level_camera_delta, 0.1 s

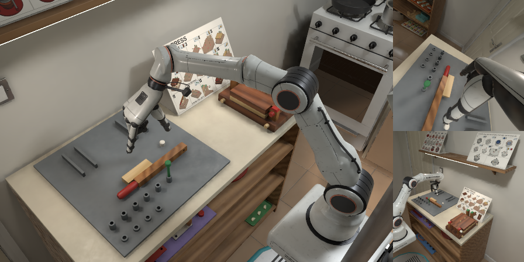R -162 903 869, 6 100 3, -79 7 -60, 95, tips 21 -13 176, 22 145 177, 9 62 105, -14 57 94, -31 56 84. Base. Camera 1070, 0 71 71, 100 -1 0

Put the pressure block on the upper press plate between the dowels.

R467527480498488504501t500501500i500500500m500500500r500500500l501500500 B500500500
